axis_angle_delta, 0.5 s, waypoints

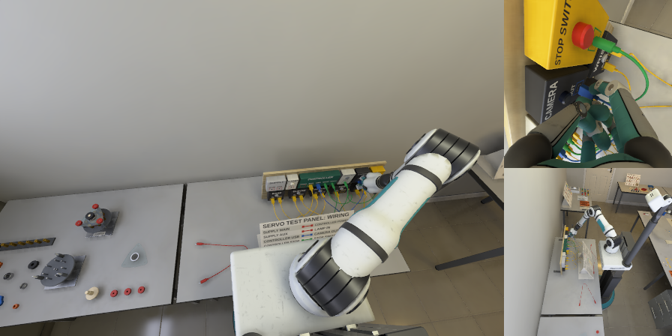R 485 -484 981, 51 -3 -86, -69 59 -42, 22, tips 0 32 88, 15 -4 146, -7 -8 126, -7 12 145, 18 4 103. Base. Camera 12 173 1875, 59 -9 -80, -14 -99 0

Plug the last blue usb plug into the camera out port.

position: 1.0 0.1 0.0; rotation: -0.91 -0.39 -0.10 0.6; gripper: 2.1; thumb: 0.0 -0.4 1.2; index: -2.0 0.6 -1.3; middle: -0.6 -0.9 -1.4; ring: 1.2 -1.6 -1.3; little: 0.2 0.2 -1.0
base: 0.0 0.0 0.0
